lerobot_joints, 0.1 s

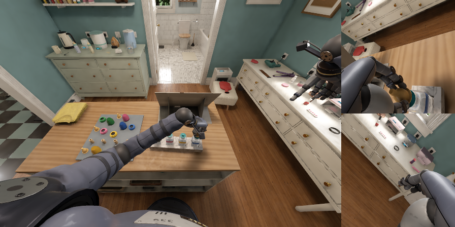R joints 103 56 -92 83 59 -100 85, 604 -453 405, 0 0 -100, 43 -90 0, 96, tips 15 -12 123, 21 106 124, 4 106 125, -13 107 122, -28 104 102. L joints 36 9 -49 99 30 -77 7, 501 -65 153, 0 -1 -100, -66 75 -1, 17, tips 15 -30 124, 24 -61 126, 5 -63 125, -10 -43 56, -22 -42 51. Torso joints 845. Base. Camera 128 16 705, 66 14 -74, 20 -98 0
{"right_j1.pos": 103.5, "right_j2.pos": 55.7, "right_j3.pos": -91.6, "right_j4.pos": 82.7, "right_j5.pos": 58.6, "right_j6.pos": -99.9, "right_j7.pos": 85.3, "right_grip.pos": 100, "right_thumb_x.pos": 15.0, "right_thumb_y.pos": -12.0, "right_thumb_z.pos": 123.1, "right_index_x.pos": 21.1, "right_index_y.pos": 105.7, "right_index_z.pos": 124.2, "right_middle_x.pos": 4.0, "right_middle_y.pos": 106.2, "right_middle_z.pos": 125.3, "right_ring_x.pos": -12.5, "right_ring_y.pos": 106.7, "right_ring_z.pos": 121.6, "right_little_x.pos": -28.2, "right_little_y.pos": 104.4, "right_little_z.pos": 102.2, "left_j1.pos": 35.7, "left_j2.pos": 8.8, "left_j3.pos": -49.0, "left_j4.pos": 98.7, "left_j5.pos": 30.2, "left_j6.pos": -76.8, "left_j7.pos": 7.4, "left_grip.pos": 18, "left_thumb_x.pos": 15.0, "left_thumb_y.pos": -30.0, "left_thumb_z.pos": 124.4, "left_index_x.pos": 24.0, "left_index_y.pos": -61.0, "left_index_z.pos": 125.6, "left_middle_x.pos": 5.4, "left_middle_y.pos": -63.0, "left_middle_z.pos": 125.1, "left_ring_x.pos": -10.2, "left_ring_y.pos": -43.0, "left_ring_z.pos": 56.2, "left_little_x.pos": -22.1, "left_little_y.pos": -42.0, "left_little_z.pos": 50.7, "t1.pos": 844.8, "forward.pos": 0.0, "left.pos": 0.0, "turn_left.pos": 0.0}

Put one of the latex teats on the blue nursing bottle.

{"right_j1.pos": 103.5, "right_j2.pos": 55.7, "right_j3.pos": -91.6, "right_j4.pos": 82.7, "right_j5.pos": 58.6, "right_j6.pos": -99.9, "right_j7.pos": 85.2, "right_grip.pos": 100, "right_thumb_x.pos": 14.9, "right_thumb_y.pos": -11.9, "right_thumb_z.pos": 123.1, "right_index_x.pos": 21.1, "right_index_y.pos": 105.6, "right_index_z.pos": 124.3, "right_middle_x.pos": 3.9, "right_middle_y.pos": 106.2, "right_middle_z.pos": 125.3, "right_ring_x.pos": -12.6, "right_ring_y.pos": 106.7, "right_ring_z.pos": 121.6, "right_little_x.pos": -28.2, "right_little_y.pos": 104.3, "right_little_z.pos": 102.2, "left_j1.pos": 35.6, "left_j2.pos": 8.7, "left_j3.pos": -49.4, "left_j4.pos": 98.0, "left_j5.pos": 29.8, "left_j6.pos": -76.5, "left_j7.pos": 7.3, "left_grip.pos": 2, "left_thumb_x.pos": 16.5, "left_thumb_y.pos": -42.4, "left_thumb_z.pos": 120.8, "left_index_x.pos": 22.7, "left_index_y.pos": -54.7, "left_index_z.pos": 123.9, "left_middle_x.pos": 6.3, "left_middle_y.pos": -57.9, "left_middle_z.pos": 123.0, "left_ring_x.pos": -10.7, "left_ring_y.pos": -42.6, "left_ring_z.pos": 55.9, "left_little_x.pos": -21.5, "left_little_y.pos": -41.6, "left_little_z.pos": 51.0, "t1.pos": 844.8, "forward.pos": 0.0, "left.pos": 0.1, "turn_left.pos": 0.0}
